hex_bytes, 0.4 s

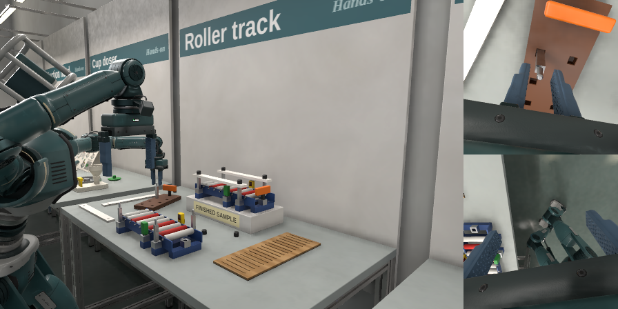R -231 128 754, 0 100 0, -56 0 -83, 110. L -381 366 1681, 0 100 0, 92 0 -39, 28. Base. Camera 468, 0 13 99, 100 -1 0

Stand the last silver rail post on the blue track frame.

8008008008008008000008057FF9A2800800800BE0800800800
